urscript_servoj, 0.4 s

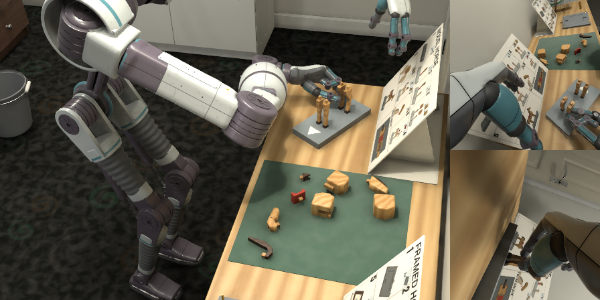R joints 91 0 -114 102 -20 -93 29, 611 256 61, 90 -35 -24, 38 92 8, 0, tips 21 45 153, 24 69 155, 9 56 79. L joints 77 57 -37 94 94 -83 -17, 715 336 249, -21 -10 -97, -66 75 6, 119, tips 21 14 152, 30 -130 154, 6 -130 154. Torso joints 467. Camera 1038 -1330 1290, -35 66 -66, 91 41 -7
servoj([1.5901, -0.0049, -1.9905, 1.7854, -0.3406, -1.6291, 0.5085]) # right
rq_move(255) # right
set_thumb([0.021, 0.045, 0.153]) # right
set_index([0.024, 0.069, 0.155]) # right
set_middle([0.009, 0.056, 0.079]) # right
servoj([1.3525, 0.9917, -0.6513, 1.6349, 1.6405, -1.4539, -0.2973]) # left
rq_move(0) # left
set_thumb([0.021, 0.014, 0.152]) # left
set_index([0.030, -0.130, 0.154]) # left
set_middle([0.006, -0.130, 0.154]) # left
set_torso([0.467])

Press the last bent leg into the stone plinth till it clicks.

servoj([1.5845, -0.0059, -1.9936, 1.7786, -0.3447, -1.6264, 0.5111]) # right
set_thumb([0.021, 0.052, 0.151]) # right
set_index([0.026, 0.061, 0.153]) # right
set_middle([0.009, 0.055, 0.078]) # right
servoj([1.3527, 0.9914, -0.6513, 1.6337, 1.6407, -1.4541, -0.2980]) # left
set_thumb([0.021, 0.013, 0.152]) # left
